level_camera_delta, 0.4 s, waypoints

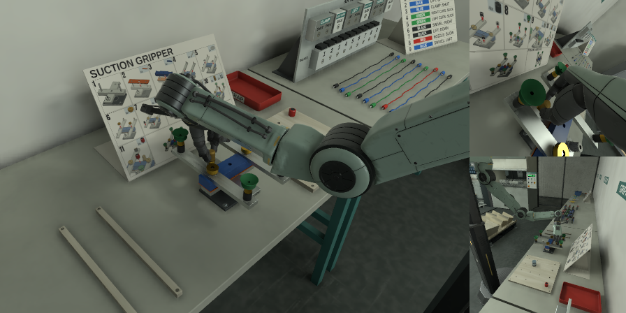R -28 592 758, 12 99 -1, 43 -4 90, 10, tips 18 36 148, 21 76 150, 8 54 76, -13 52 67. Base. Camera 669, 4 62 78, 100 -6 0

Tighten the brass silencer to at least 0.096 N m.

R502499500500437500501t501499500i500501500m500499507r500498506 B500500501
